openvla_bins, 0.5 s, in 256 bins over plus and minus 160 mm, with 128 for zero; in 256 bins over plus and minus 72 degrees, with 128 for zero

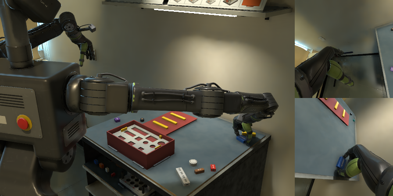R 392 162 1191, 17 88 45, -45 -33 83, 23, tips 15 20 124, 16 72 125, 6 44 71, -10 40 63, -21 39 57. L -286 -177 1375, 2 92 38, -28 37 -89, 96, tips 15 12 123, 21 -106 124, 4 -106 125, -13 -107 122, -28 -104 102. Base. Camera 640, -2 -92 -38

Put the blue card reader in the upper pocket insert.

63 104 109 128 122 126 20 128 128 128 128 128 128 128 128 124 128 129 125 127 128 126 128 128 128 128 128 128 255 128 128 128 128 128 128 128 128 128 128 128 128 128 128 128 128 128 128
